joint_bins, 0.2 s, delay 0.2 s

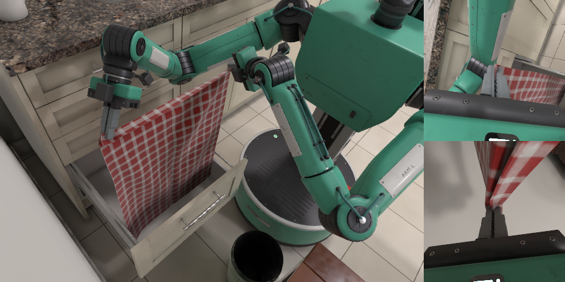R joints 55 32 -20 93 55 -93 10, 736 -282 829, 56 33 -76, -34 93 15, 2. L joints 66 -1 -65 112 81 -62 101, 325 -262 850, -30 -80 -52, -12 57 -81, 2. Torso joints 369. Camera 911 163 1353, -51 -40 -76, -71 70 11

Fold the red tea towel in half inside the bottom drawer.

128 125 125 130 125 128 132 0 126 134 129 134 129 127 128 0 128
